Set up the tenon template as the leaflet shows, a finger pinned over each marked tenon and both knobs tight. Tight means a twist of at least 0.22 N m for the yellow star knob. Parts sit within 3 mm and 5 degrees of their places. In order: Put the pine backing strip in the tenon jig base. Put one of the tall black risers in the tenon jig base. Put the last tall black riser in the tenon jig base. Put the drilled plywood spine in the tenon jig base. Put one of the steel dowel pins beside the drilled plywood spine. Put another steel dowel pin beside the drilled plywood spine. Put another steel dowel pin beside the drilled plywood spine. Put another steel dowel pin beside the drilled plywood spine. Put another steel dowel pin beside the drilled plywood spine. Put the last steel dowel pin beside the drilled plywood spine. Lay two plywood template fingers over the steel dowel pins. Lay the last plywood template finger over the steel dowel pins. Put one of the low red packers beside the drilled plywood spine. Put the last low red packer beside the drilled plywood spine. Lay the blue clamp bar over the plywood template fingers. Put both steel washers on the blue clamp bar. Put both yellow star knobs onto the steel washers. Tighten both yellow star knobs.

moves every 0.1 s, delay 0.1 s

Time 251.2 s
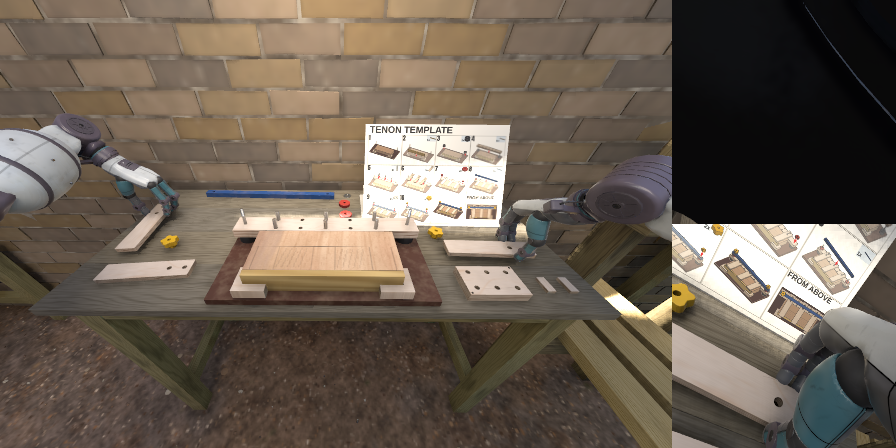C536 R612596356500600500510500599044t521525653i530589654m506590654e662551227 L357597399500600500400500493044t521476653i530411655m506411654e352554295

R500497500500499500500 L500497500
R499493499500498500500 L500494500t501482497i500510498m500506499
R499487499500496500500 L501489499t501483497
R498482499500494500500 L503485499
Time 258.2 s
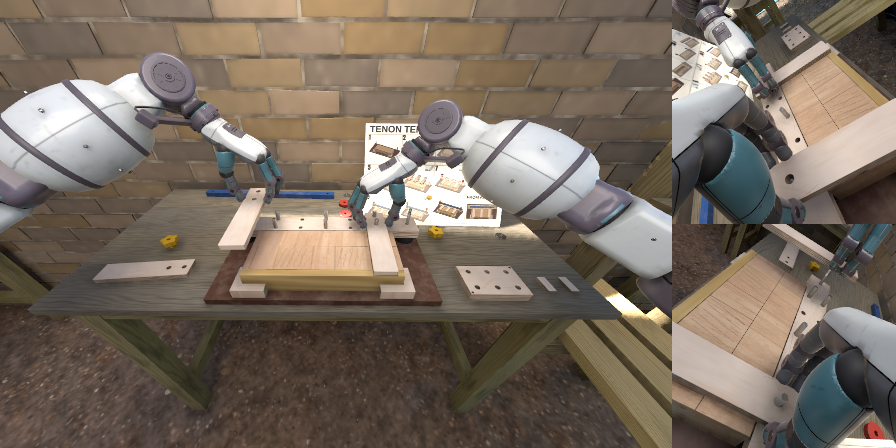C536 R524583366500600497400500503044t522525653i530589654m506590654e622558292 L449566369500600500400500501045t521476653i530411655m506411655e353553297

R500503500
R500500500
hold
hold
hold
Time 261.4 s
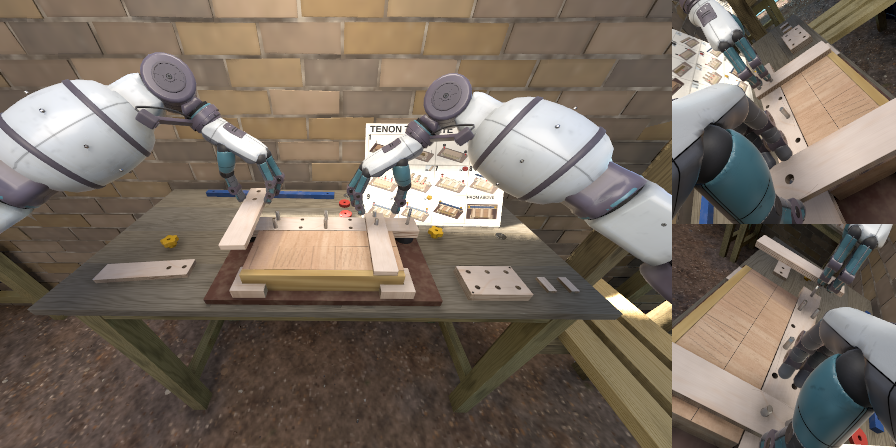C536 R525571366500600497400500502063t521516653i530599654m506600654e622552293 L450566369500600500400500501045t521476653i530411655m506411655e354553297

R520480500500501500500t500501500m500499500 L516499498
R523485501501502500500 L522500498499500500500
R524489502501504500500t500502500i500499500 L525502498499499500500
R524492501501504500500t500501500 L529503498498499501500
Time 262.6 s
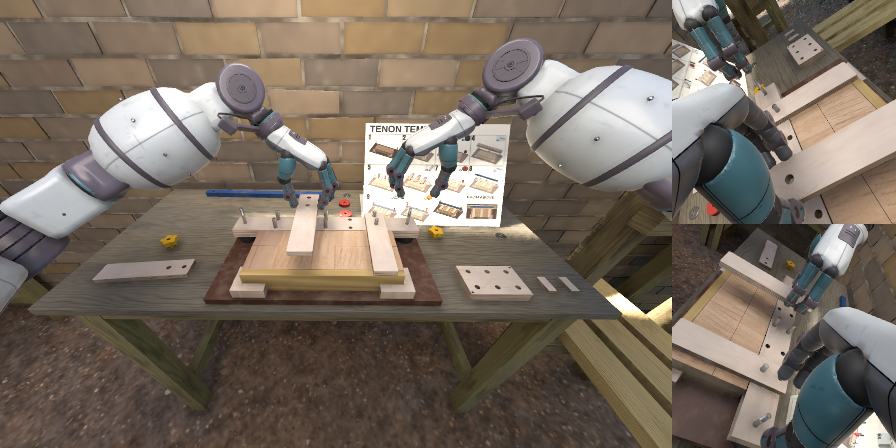C536 R547562367500600500401500513058t521519653i530597655m506598654e633548283 L484570366499600496400499500045t521476653i530411655m506411655e373556314

L520507500e512504508
R500500499 L514509500e508504505
L509509500
L504507500
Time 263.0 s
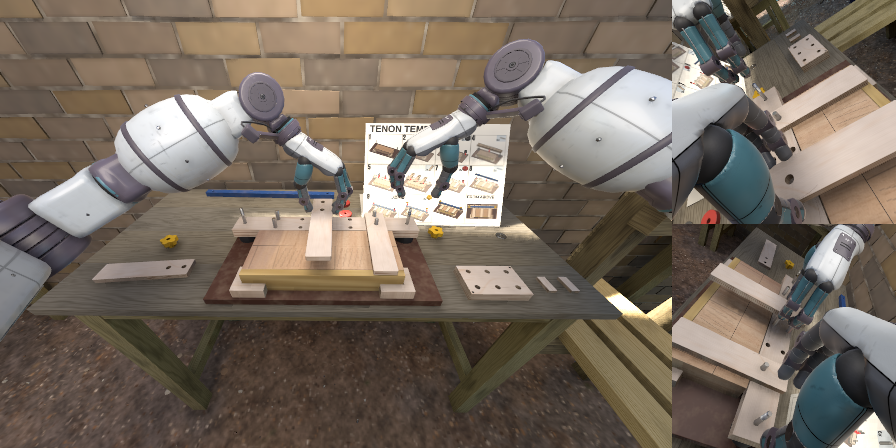C536 R547562367500600500401500514059t521519653i530598655m506598654e633548282 L491574366499600497400499500045t521476653i530411655m506411655e376557316

L502505500
L501502500
hold
hold
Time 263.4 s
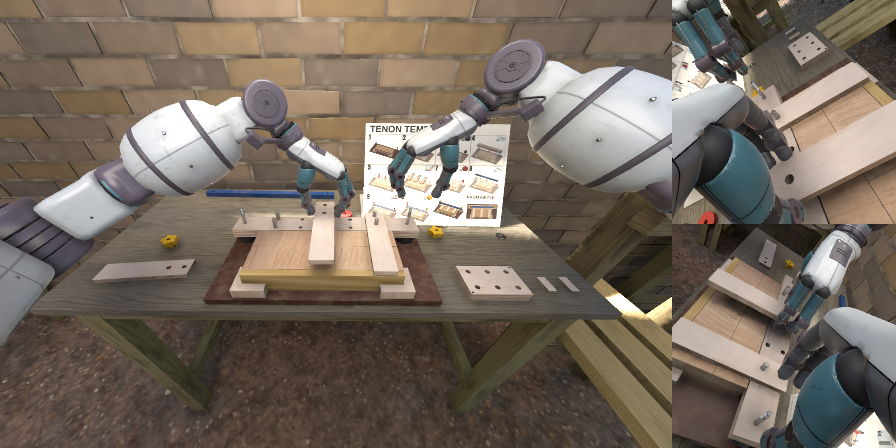C536 R547562367500600500401500514059t521519653i530598655m506598654e633548283 L491575366500600497400500500045t521476653i530411655m506411655e377558316

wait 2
L500500500
L501501499
L501502499499500500500
L501503500
hold
L500502500t502484497i499509498
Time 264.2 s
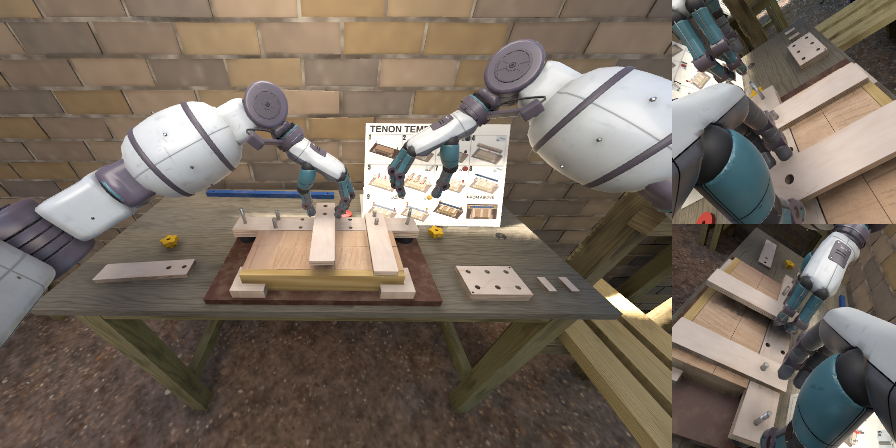C536 R547562367500600500401500514059t521519653i530598655m506598654e633548283 L492576366500600496400500500045t521476653i530411655m506411655e377559316

hold
L500502500
L500502500
L500503500
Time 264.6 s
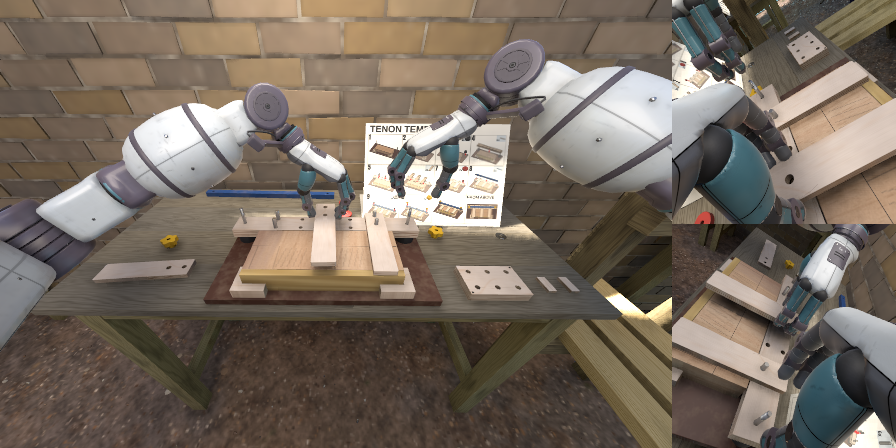C536 R547562367500600500401500514059t521519653i530598655m506598654e633548283 L492577366500600496400500500045t521476653i529411655m505411655e377559316

L499503500t501483497i500510498
L499504499
L500504499
L500505500
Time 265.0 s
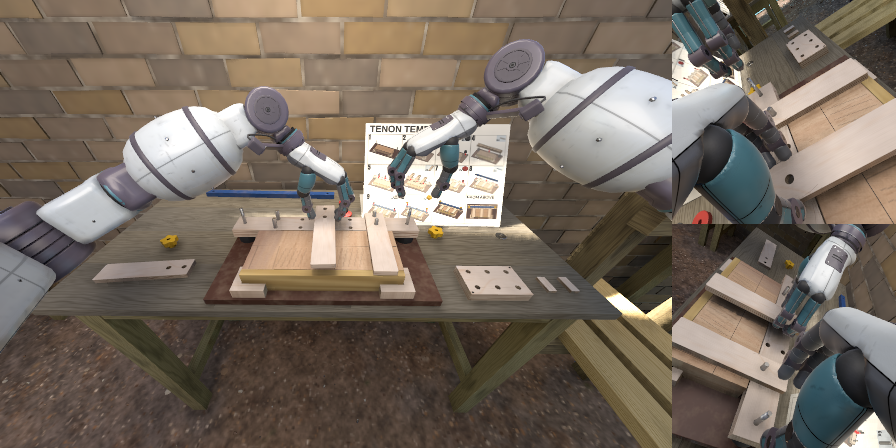C536 R547562367500600500401500514059t521519653i530598655m506598654e633548283 L492578366500600496400500500045t521476653i529411655m505411655e376560315

L500506501
L500507501
L500506500
L500506500
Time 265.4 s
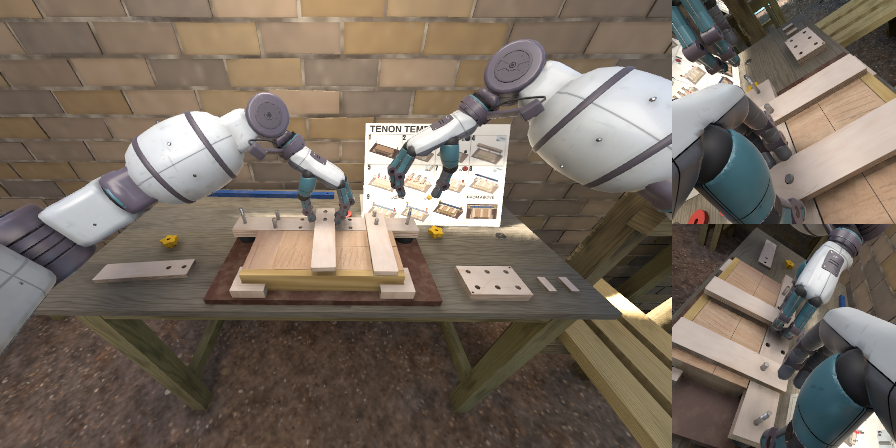C536 R547562367500600500401500514059t521519653i530598655m506598654e633548283 L492581366500600496400500500045t521476653i530411655m505411655e376561315

L500505500
L500505500
L500503500
L500503500
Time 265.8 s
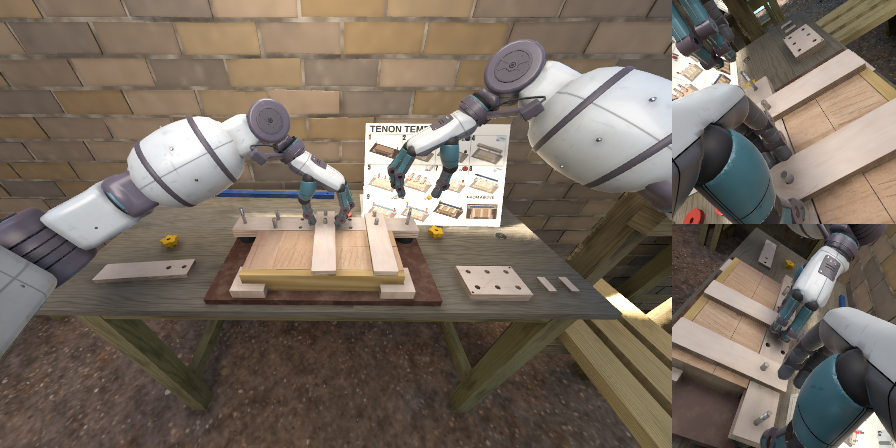C536 R547562367500600500401500514059t521519653i530598655m506598654e633548283 L492583366500600496400500500045t521476653i530411655m505411655e376562315

hold
L500502500
hold
L500500500
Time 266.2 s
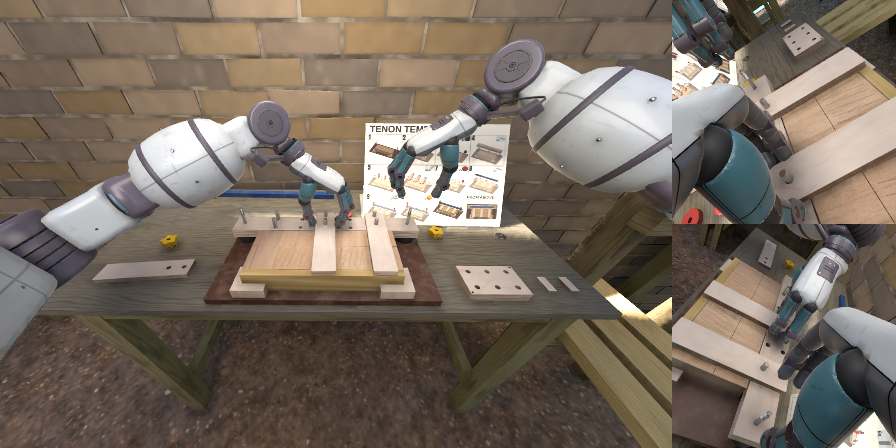C536 R547562367500600500401500514059t521519653i530598655m506598654e633548283 L492583366499600496400500500045t521476653i530411655m505411655e376562315

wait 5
Lt500484497
Lt500492499i500505499m500503499
L500500499t500501500i500499500m500500501
Lm500499500
Li500499500m500499500
L499500500t500501500i500499500m500499500
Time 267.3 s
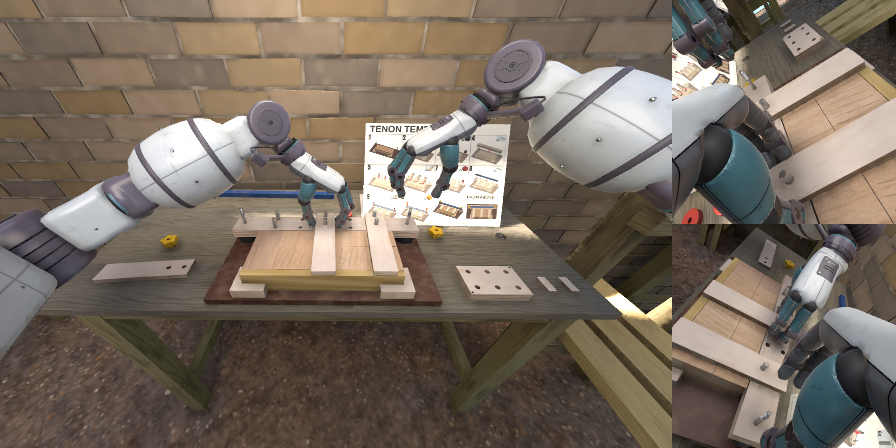C536 R547562367500600500401500514059t521519653i530598655m506598654e633548283 L492583366500600496400500500048t521478653i530409655m505409655e376562315

Li500498500m500498500
Lt500505500i500494500m500494500
Lt500507500i500491500m500489499
Lt500505500i500493500m500492500
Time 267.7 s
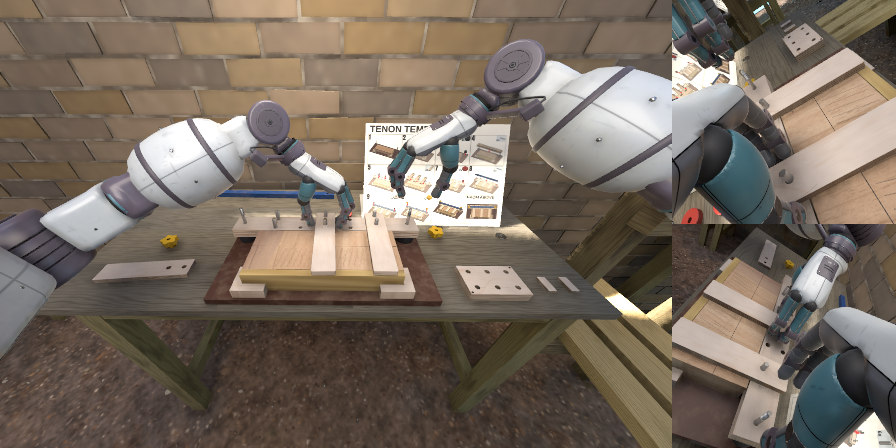C536 R547562367500600500401500514059t521519653i530598655m506598654e633548283 L492583366500600496400500500058t521482653i530403655m505403655e376562315

Li500497500m500497500
hold
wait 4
L501497500
L501493500
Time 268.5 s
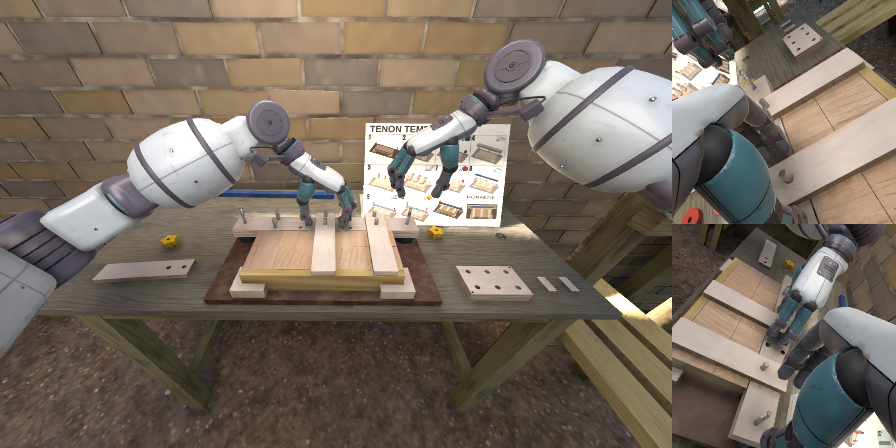C536 R547562367500600500401500514059t521519653i530598655m506598654e633548283 L492583366500600496400500500063t521484653i530400655m505400655e376562315

L501486500
L499481500
L494475499501497500500
L488472498502494500500
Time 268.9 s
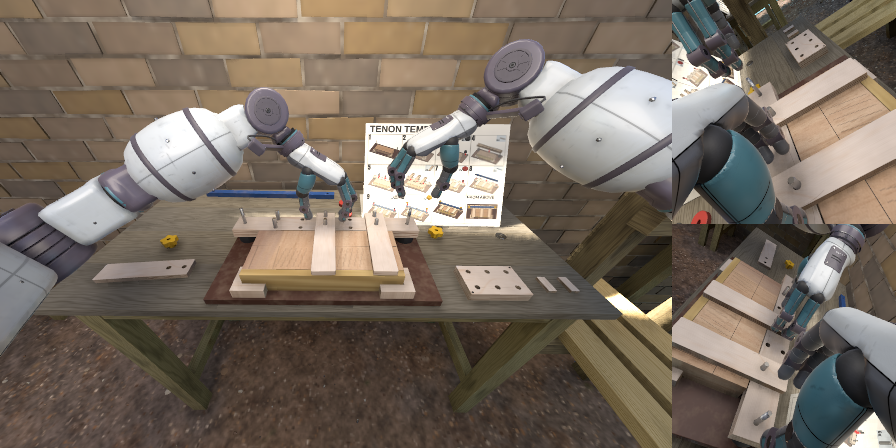C536 R547562367500600500401500514059t521519653i530598655m506598654e633548282 L491576366500600496400500499063t521484653i530400655m505400655e376559315

L477473495503489500500
L468480492503486500500e467486478
L462488492502483500500e462488471
L461494492500483500500i500499500e463491469
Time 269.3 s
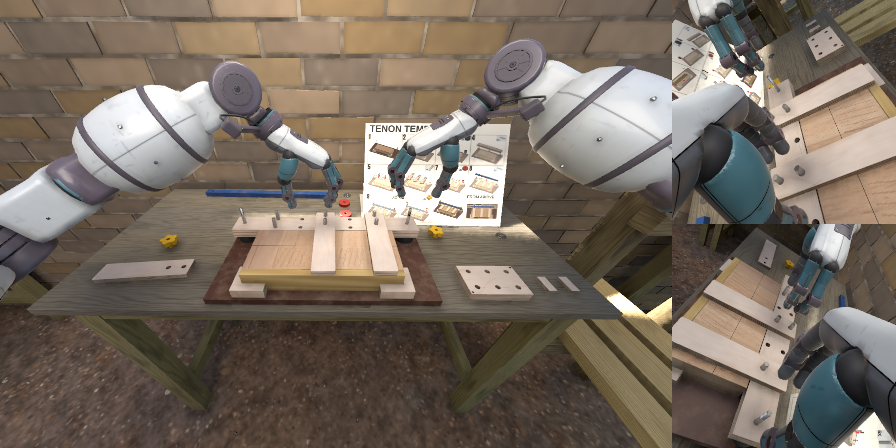C536 R547562367500600500401500514059t521519653i530598655m506598654e633548283 L479567364500600500402500480063t521484653i530400655m505400655e364554307

R498500501500501500500 L462498492500482500500
R495501502500503500500 L464500491500482500500t500501500m501499500
R491500505500506500500 L466499491500482500500
R487500507500509500500 L466499490500483500500
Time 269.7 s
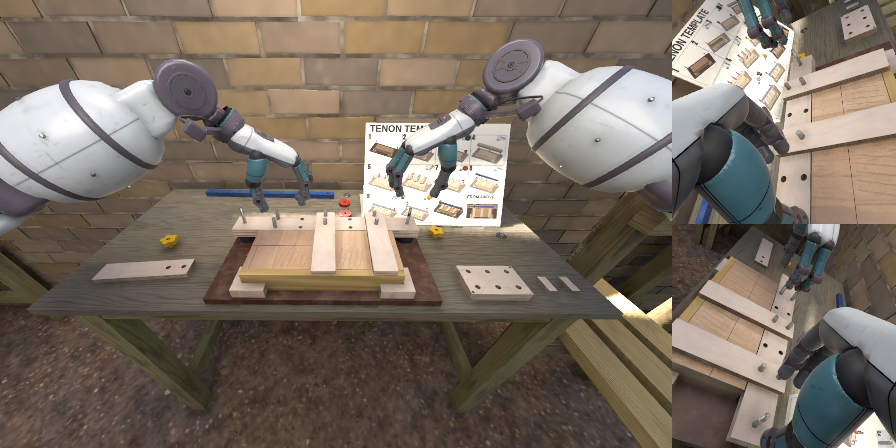C536 R545561368500600500402500518059t521519653i530598655m506598654e633548283 L464566360500600500411500455065t521485653i530399655m506399655e350551294

R481501510500512500500 L466499490500483500500
R476501512500514500500 L466499490500482500500t500501500i500499500m500499500
R473502514501516500500e491494509 L465500490500482500500
R472503516501518500500e490492509 L465500490499482500500
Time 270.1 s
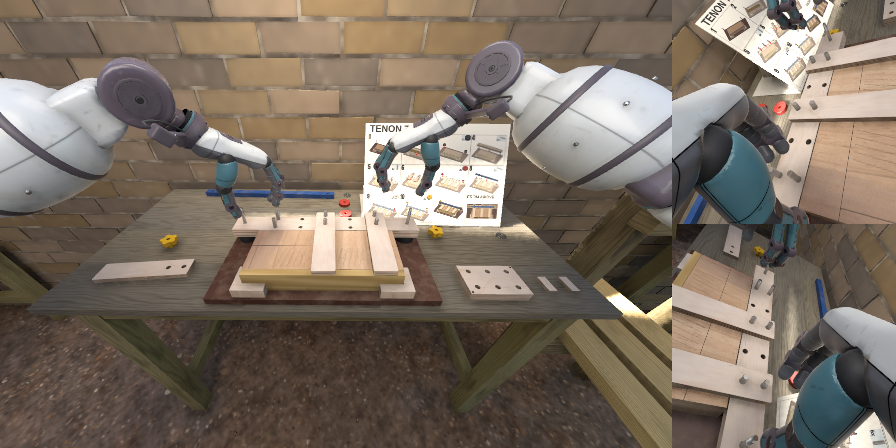C536 R536562373500600499407500537059t521519653i530598655m506598654e629546287 L450566356500600501425500434066t521485653i530399655m506399655e340548280

R473503517501519500500e489493510 L465500491499482500500
R472503517501519500500e487494512 L466501492500483500500
R472505519501520500500e485494514 L465503491500483500500
R472505520501520500500 L464504490500482501500
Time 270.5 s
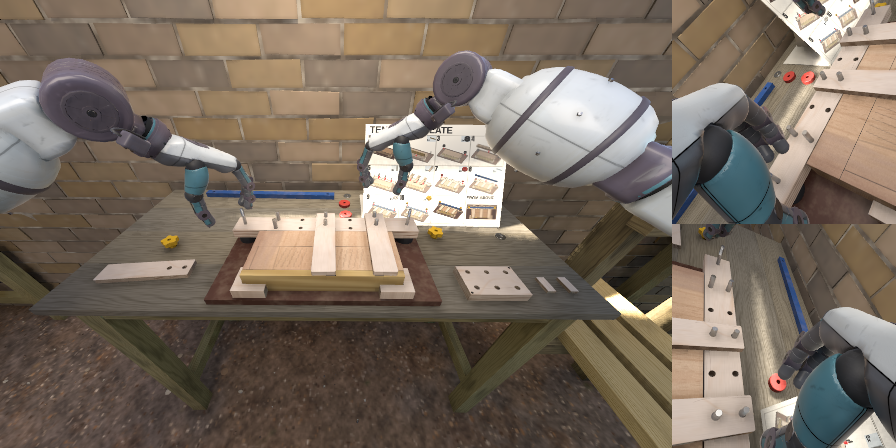C536 R525564380500600499421501561059t521519653i530598655m506598654e624544292 L435567353501600500444500417066t521485653i530399655m506398655e332543265

R473507520501519500500 L463507489500482501500
R474507521501519500500 L463509488500482500500
R475511522501519500500 L462512488500482500500
R476514523501519500500 L462514489500483500500
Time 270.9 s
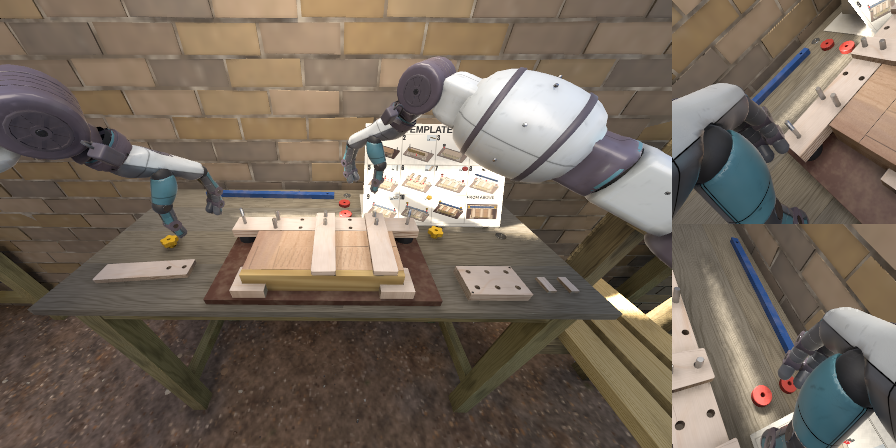C536 R514567389500600499440501580059t521519653i530598655m506598654e615542299 L420570348500600500468500405066t521485653i530399655m506398655e326538249

R479518523501519500500e477498515 L464517491500483500500
R483521523501519500500 L465519492500483501500
R488526522501518499500 L467522494500483501500
R492531520501515499500i500499500m500499500 L471524496500485500500e497493478
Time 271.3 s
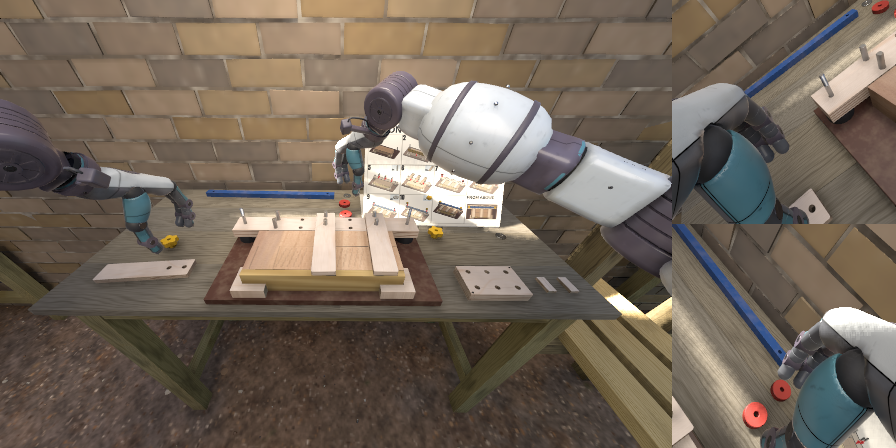C536 R507575398500600499463501593059t521519653i530598655m506598654e606543305 L405578345500600500492500400066t521485653i530399655m506398655e323532235

R495533514501509500500 L478525498500489500500
R498531507501505500500t500501500i500498500m500499500 L484523500500492501500
R500527502t500503500 L490521500500494501500
R501521501t500507500i500496500m500498500 L493516500500496500500
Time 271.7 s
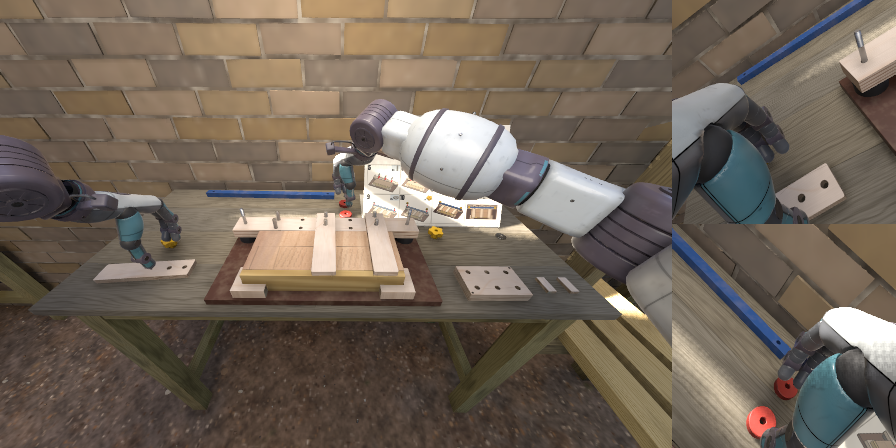C536 R505588402500600499472501596057t521519653i530596655m506597654e603549306 L398588344500600500505500400066t521485653i530399655m506398655e323531230

R501513500t500501500i500499500m499500500e502504499 L496510499500497500500
R500507499m500499500 L497506499
R500503499
Ri500501500 L500501500
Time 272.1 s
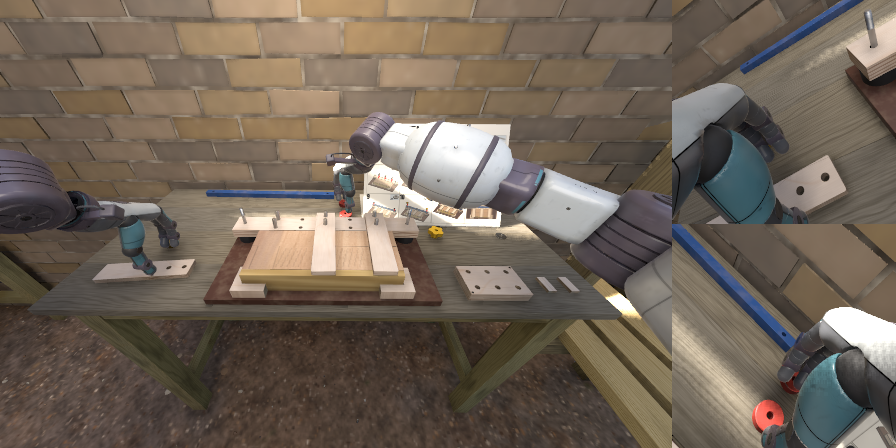C536 R505591402500600500472500596054t521521653i530595655m506596654e603550305 L396591344500600500508500400066t521485653i530399655m506398655e323531230

hold
hold
hold
R500501500t500501500i500499500m500499500 L499501500
R500502500 L499502500
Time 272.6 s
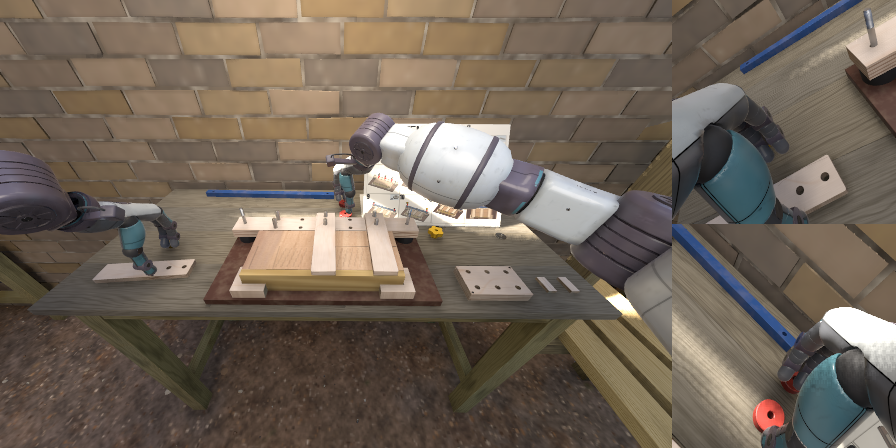C536 R505591402500600500472500596054t521521653i530595655m506596654e603550305 L396591344500600500508500400066t521485653i530399655m506398655e323531230

R500504500 L500504500
R500505500 L500505501
R500506500 L500506501
R500506500 L499506500
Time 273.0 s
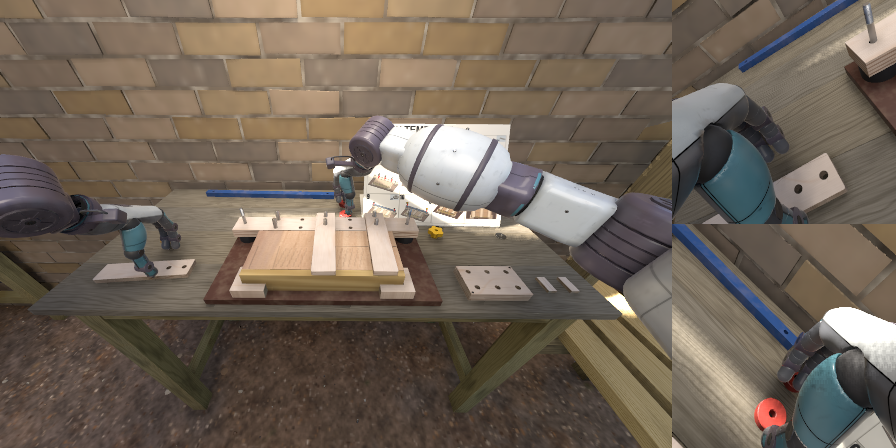C536 R506593402500600500472500596053t521521653i530595655m506595654e603551305 L396593344500600500508500400066t521485653i530399655m506398655e323531230

R500506500 L500506500
R500506501 L500506500
R500506501 L500507500
R500506500 L500506500
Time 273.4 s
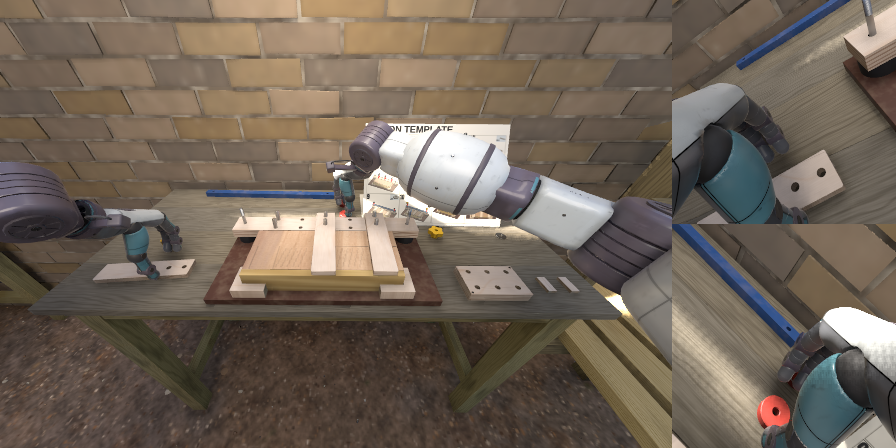C536 R505596402500600500472500596053t521521653i530595655m506595654e603552305 L396595344500600500508500400066t521485653i530399655m506398655e323531230

R501505500 L500506500
R501505500 L500505500
R501505500 L500506500
R500505499 L500506500
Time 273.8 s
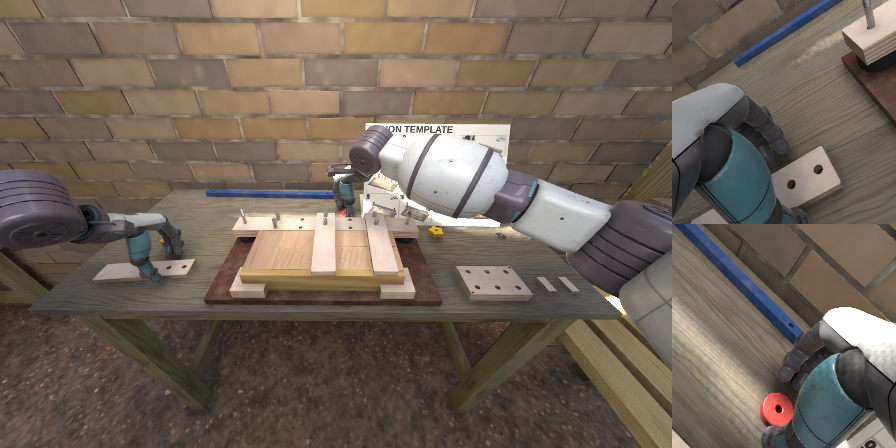C536 R506598402500600500472500596053t521521653i530595655m506595654e603554305 L396598344500600500508500400066t521485653i530399655m506398655e323531231

R500505499 L500506500
R500505500 L500504501
R500504500 L500503501
L500503500
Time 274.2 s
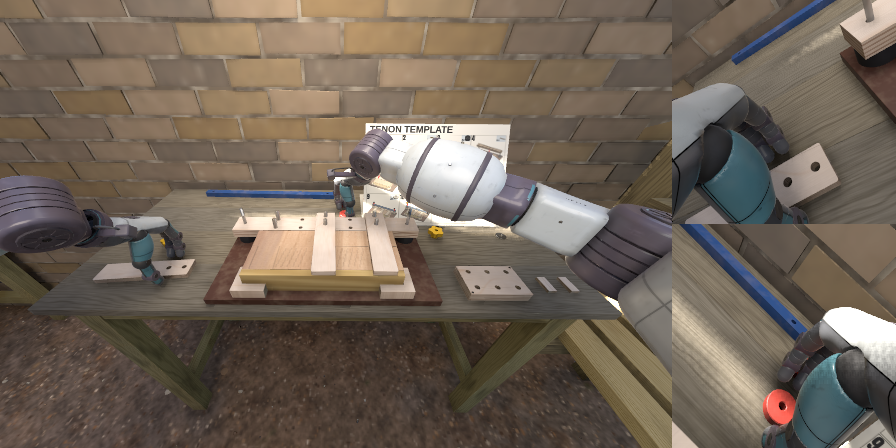C536 R506600402500600500472500596053t521521653i530595655m506595654e603555305 L396600345500600500508500400066t521485653i530399655m506398655e323531231

R500501500
hold
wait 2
R499501500
L500501500
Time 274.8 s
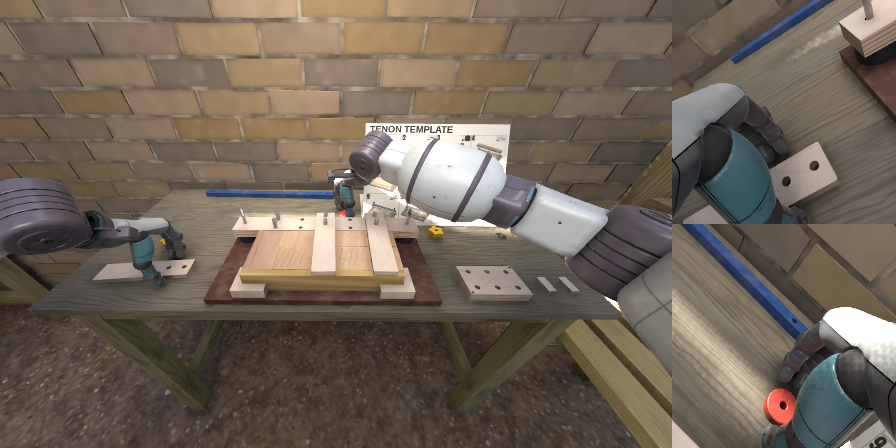C536 R506600402500600500472500596053t521521653i530595655m506595654e603555305 L396600345500600500508500400066t521485653i530399655m506398655e323531231

R500502500
L500502500
hold
R500502500 L500502500
L500502500500500500500m499500500
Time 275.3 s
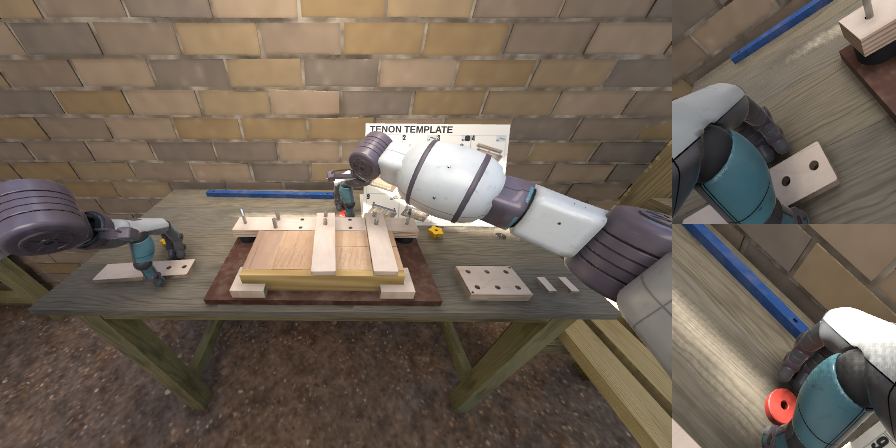C536 R506600402500600500472500596053t521521653i530595655m506595654e603555305 L396601345500600500508500400066t521485653i530399655m506398655e323531231

hold
Rt500503500i500497500m500497500 Lt500496500i500503500m500504500
Rt500507500i500493500m500494500 Lt501493500i500507500m500507500
Rt500510500i500490500m500491500 Lt501489500i500510500m500510500
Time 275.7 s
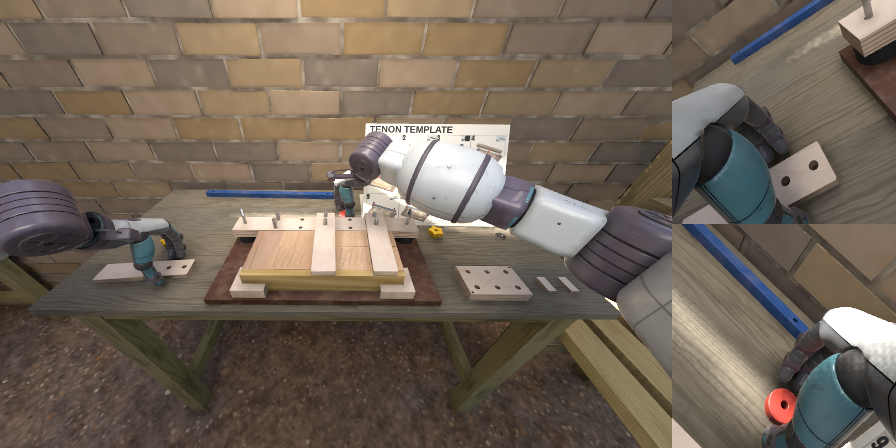C536 R506600402500600500472500596049t521523653i530592655m506592654e603555305 L396601345500600500508500400062t521483653i530401655m506402655e323531231

Rt500503500i500497500m500497500 Lt500489500i500512500m500511500
Rt501510498i500494499m500497499 Lt500490500i500505500m500505500
Rt502520495i500488497m500494498 Lt500502500i500505500m500501500
R500501501t502527493i500483496m500491498 Lt500496499i500504499m500502499
